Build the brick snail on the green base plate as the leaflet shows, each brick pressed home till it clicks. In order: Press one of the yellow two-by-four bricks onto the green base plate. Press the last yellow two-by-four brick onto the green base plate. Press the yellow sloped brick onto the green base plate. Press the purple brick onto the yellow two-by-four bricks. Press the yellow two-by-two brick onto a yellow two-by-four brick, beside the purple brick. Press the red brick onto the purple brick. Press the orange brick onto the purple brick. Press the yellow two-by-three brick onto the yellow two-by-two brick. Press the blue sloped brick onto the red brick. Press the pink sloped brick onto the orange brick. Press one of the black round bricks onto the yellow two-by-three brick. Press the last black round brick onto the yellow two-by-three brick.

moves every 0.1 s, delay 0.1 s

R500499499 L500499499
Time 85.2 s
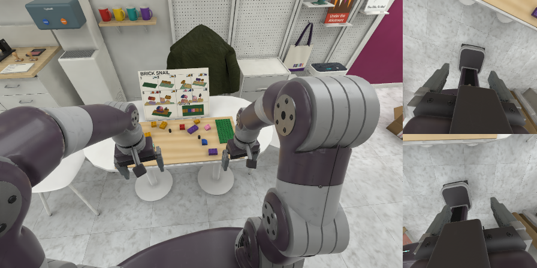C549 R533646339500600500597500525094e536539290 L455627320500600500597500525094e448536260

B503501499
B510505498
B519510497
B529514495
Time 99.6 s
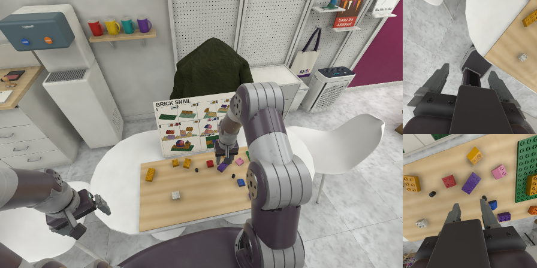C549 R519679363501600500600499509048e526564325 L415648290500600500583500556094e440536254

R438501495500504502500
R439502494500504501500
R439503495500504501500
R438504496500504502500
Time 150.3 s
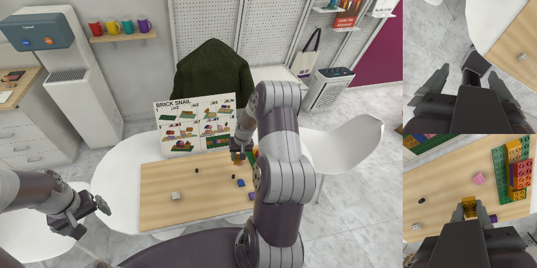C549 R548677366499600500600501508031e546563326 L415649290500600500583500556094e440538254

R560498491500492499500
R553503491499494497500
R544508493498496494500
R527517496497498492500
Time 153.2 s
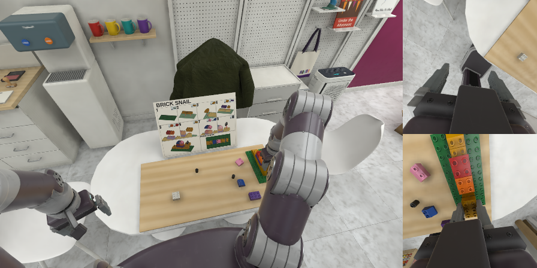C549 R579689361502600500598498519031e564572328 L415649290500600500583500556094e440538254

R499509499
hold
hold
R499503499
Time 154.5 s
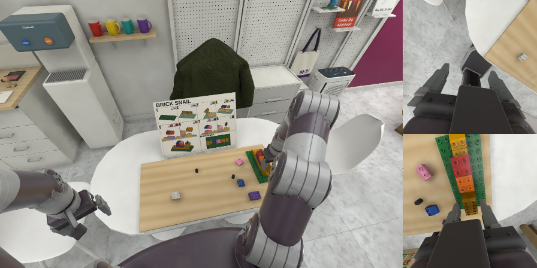C549 R578684360500600500598500518048e562567324 L415649290500600500583500556094e440538254

R479464490499523501500
R464480485499537501500
R458495484500543500500
R458506484500545500500
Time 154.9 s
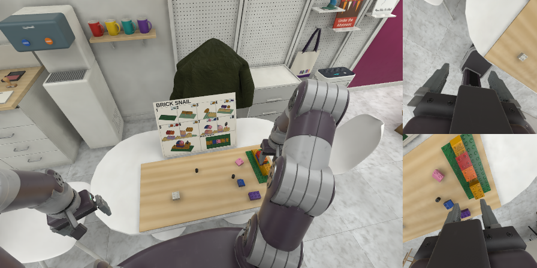C549 R568672357500600501597500478048e553557318 L415649290500600500583500556094e440538254

R461516484500545501500
R466523484500545501500
R473529487500543501500
R480532491500539501500
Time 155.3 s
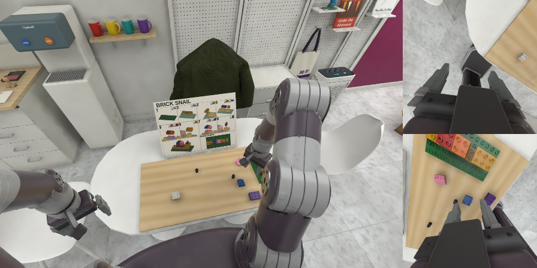C549 R553679351501600500562500422048e546560322 L415649290500600500583500556094e440538254

R487531493500533501500
R493527495500525501500e499519518 Le500501500
R497521496501516501500
R499515498501507500500
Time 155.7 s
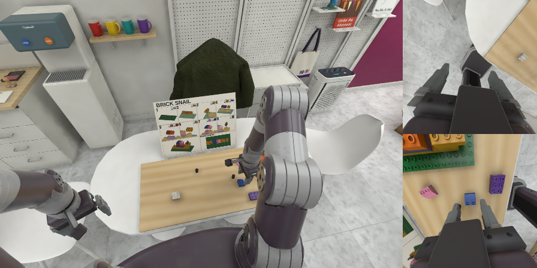C549 R548692348500600499522499403048e545569329 L415649290500600500583500556094e440538254

R499507499
hold
R500499499
hold
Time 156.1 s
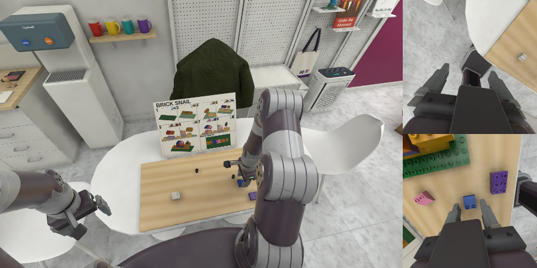C549 R548695348500600500519500402048e545571330 L415649290500600500583500556094e440538254

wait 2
R500499500
hold
R500500500
hold
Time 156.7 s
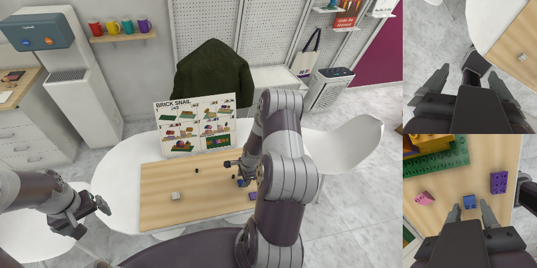C549 R548695348500600500519500402048e545571330 L415649290500600500583500556094e440538254

hold
hold
R500505499
R500512499
R500513499
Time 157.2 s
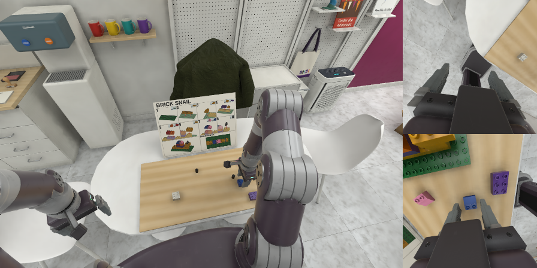C549 R548697348500600500519500402048e546573332 L415649290500600500583500556094e440538254

R500510499500500500474
R500506499
hold
hold
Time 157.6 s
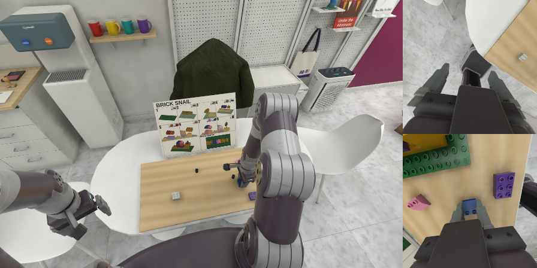C549 R548701348500600500519500402030e546576333 L415649290500600500583500556094e440538254

R500499499
R500493500500498500500
R500484501500495500500
R503473504500484500500
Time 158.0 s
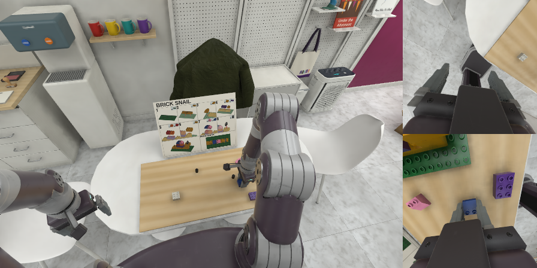C549 R548699348500600500522500402031e545573331 L415649290500600500583500556094e440538254

R508465509500472500500
R514463515500465500500
R519466520499462500500
R523470528499460500500
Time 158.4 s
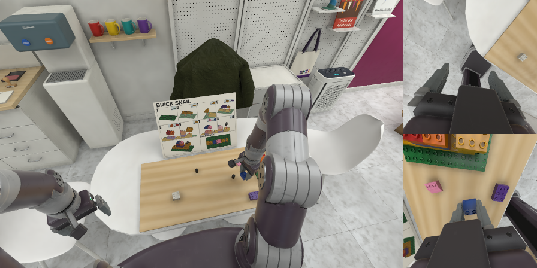C549 R552685354500600501560501420031e548563325 L415649290500600500583500556094e440538254

R526476534500459500500
R529482537500459500500
R530488536500461499500
R527497531502464497500
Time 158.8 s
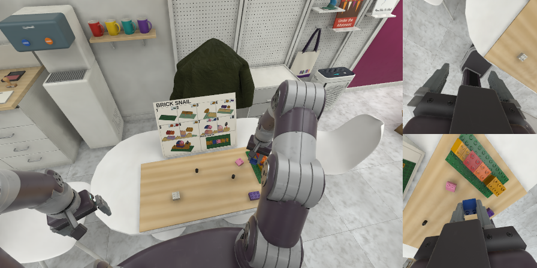C549 R564675369499600499595501470031e554565327 L415649290500600500583500556094e440538254

R523506526504468495500
R518512520505475493500
R512515514506483493500
R506514507506490494500
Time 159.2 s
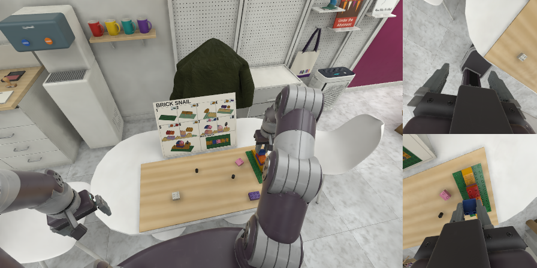C549 R573679379506600505599494513031e556571331 L415649290500600500583500556094e440538254

R502511502505496496500
R499505500503499498500
hold
hold
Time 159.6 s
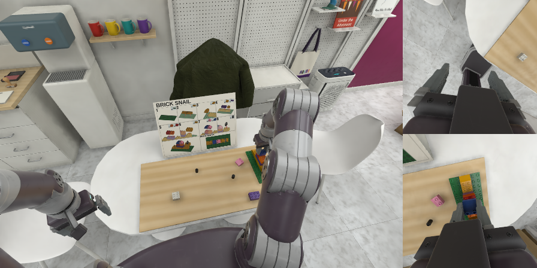C549 R574683381510599511598488518031e556572332 L415649290500600500583500556094e440538254

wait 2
R500499499
R500500499
R500501500
R500503500
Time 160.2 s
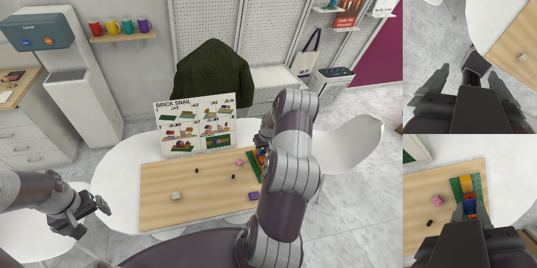C549 R574683381510599511598488518031e556573332 L415649290500600500583500556094e440538254

R502502500
R505500501
R504500503
R501500505499500500500
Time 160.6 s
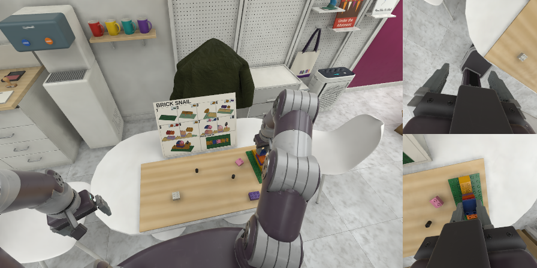C549 R575684382510599510598489518031e557574333 L415649290500600500583500556094e440538254

R500501504494500504500
R501502502490500509500
R501506500493500508500
R500510499
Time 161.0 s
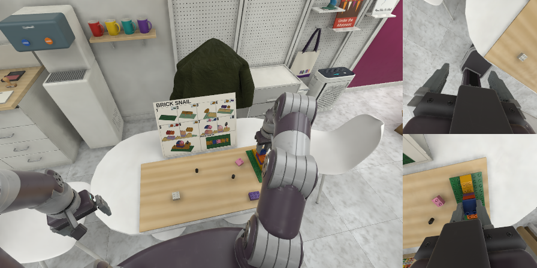C549 R575685383501600500598499519031e559579336 L415649290500600500583500556094e440538254

R500509498
hold
hold
R500504498
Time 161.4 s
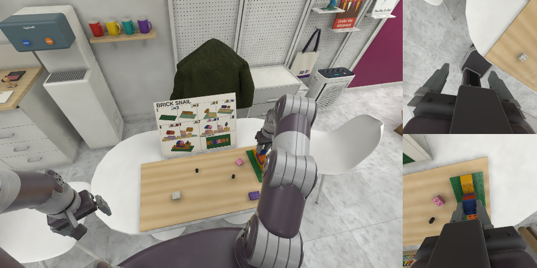C549 R576685384500600500598500519031e560580337 L415649290500600500583500556094e440538254

R499501497500500500517
R499500497
hold
R500498499
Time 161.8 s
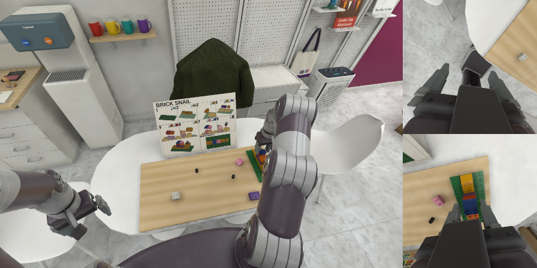C549 R575685383500600500598500519048e559579335 L415649290500600500583500556094e440538253

R500497499
R499490499
R498480499
R497465498
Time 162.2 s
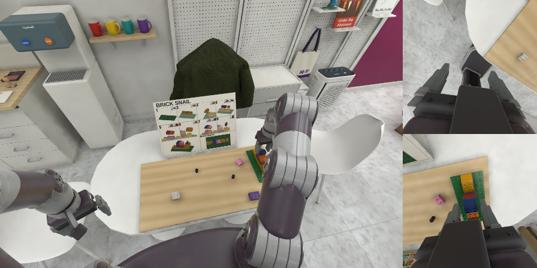C549 R575681382500600500598500519048e559576334 L415649290500600500583500556094e440538253

R493458497500504501500
R477476493500519501500
R462501490499535500500
R458518491499543500500
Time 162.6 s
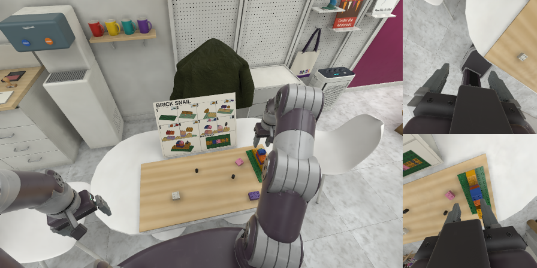C549 R566672381500600500600500491048e553568331 L415649290500600500583500556094e440538254

R462526493500545500500
R469531494500543501500
R477532495500540501500
R484530496501534500500
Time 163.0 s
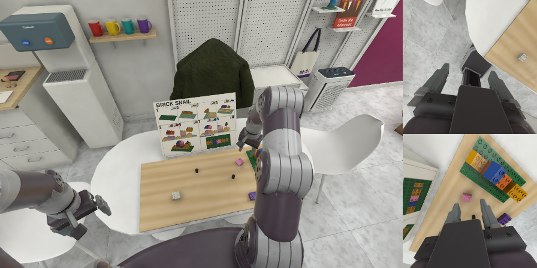C549 R552685378500600499574499433048e546574335 L415649290500600500583500556094e440538254

R489526496501527500500
R494521497501516501500
R499516497500508501500
R500508498
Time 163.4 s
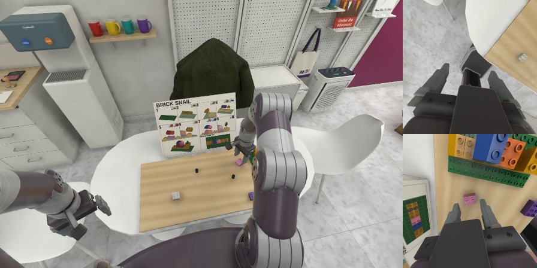C549 R549695377500600500553500415048e545580338 L415649290500600500583500556094e440538253

R500502499
hold
hold
R500506500
R501513500
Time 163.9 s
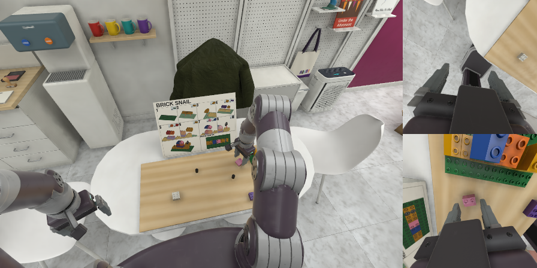C549 R549697377500600500553500415048e545582339 L415649290500600500583500556094e440538254

R500513499501501500500
R500509498501501500474
R499505498
hold
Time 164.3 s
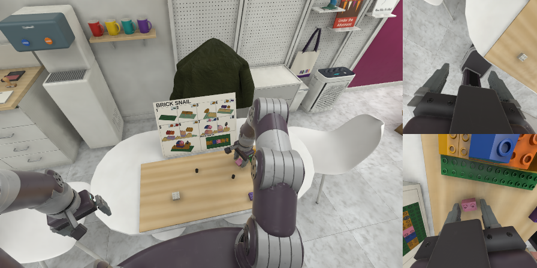C549 R549701377500600500552500414048e545585340 L415649290500600500583500556094e440538253

hold
hold
hold
hold
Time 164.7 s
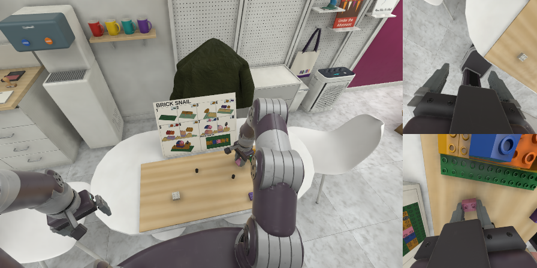C549 R549701377500600500552500415031e545585340 L415649290500600500583500556094e440538254

hold
R500497499500499500500
R501490498500497500500
R502481498500493500500
R505469498500481500500
R510461498500469499500
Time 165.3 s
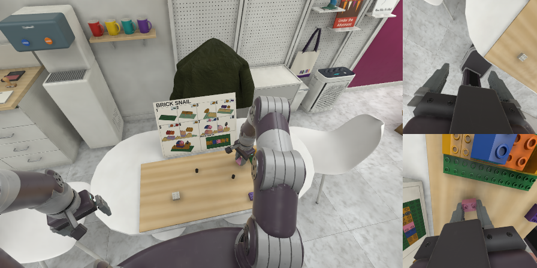C549 R550696377500600501560501420031e546579337 L415649290500600500583500556094e440538253

R519457496499461499500
R529457494499458500500
R538462494499457500500
R544471494499458500500
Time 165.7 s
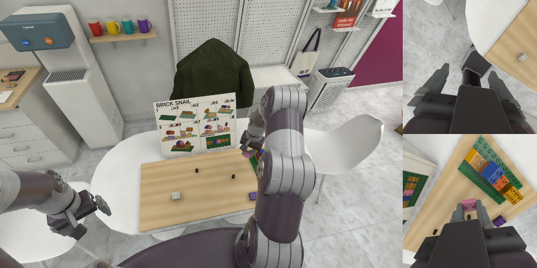C549 R560678375499600501594501466031e552567329 L415649290500600500583500556094e440538254

R545487494501462501500
R540503494503470503500
R525516496503483505500
R510524498503494507500
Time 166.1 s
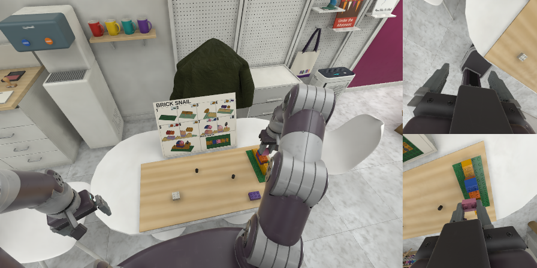C549 R577674373495600502599505516031e562569327 L415649290500600500583500556094e440538254

R501521499504499506500
R499512499504500504500
R499505499502500502500
hold
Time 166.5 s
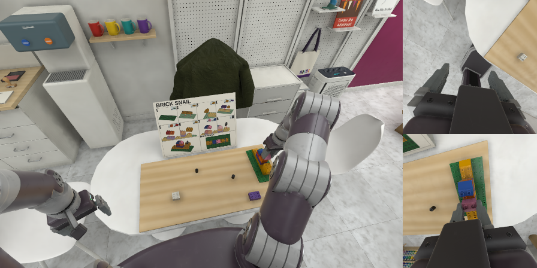C549 R578683373487599506597512519031e566573328 L415649290500600500583500556094e440538254

hold
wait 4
R499499498
hold
hold
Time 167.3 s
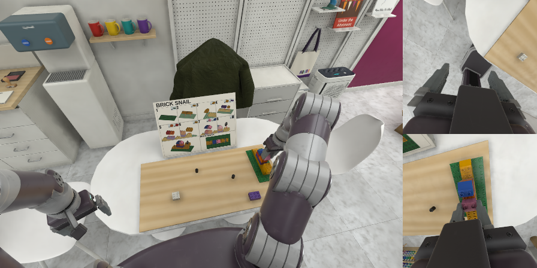C549 R578683373487599507597512519031e566573328 L415649290500600500583500556094e440538254

hold
R499502502
R498504503
R496503502
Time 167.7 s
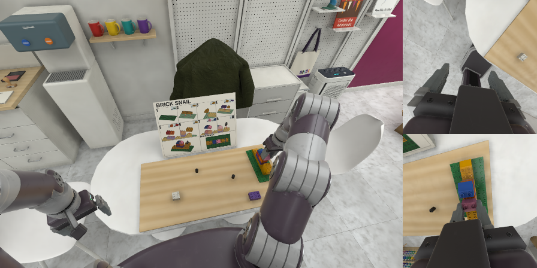C549 R578684374487599506597512519031e566574329 L415649290500600500583500556094e440538254

R495500500
R496499502
R497500504499500500500
R498500503496500494500
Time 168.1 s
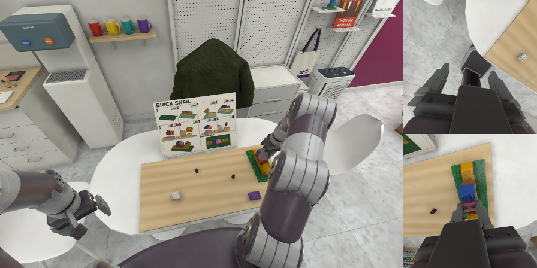C549 R576684375487599506597512519031e565575330 L415649290500600500583500556094e440538254

R498501502494500488500
R498506501496500490500
R499510499499500495500
R499509498
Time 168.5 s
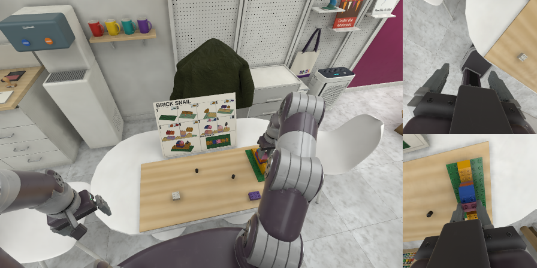C549 R576686376500600500598500519031e561576333 L415649290500600500583500556094e440538254

hold
hold
hold
R500504499
R500501499500500500517
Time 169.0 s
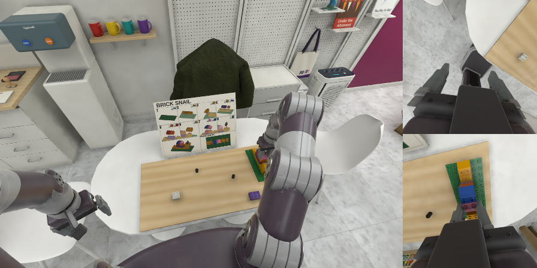C549 R576686376500600500598500519031e561576333 L415649290500600500583500556094e440538254

hold
R500500499
hold
R500497499
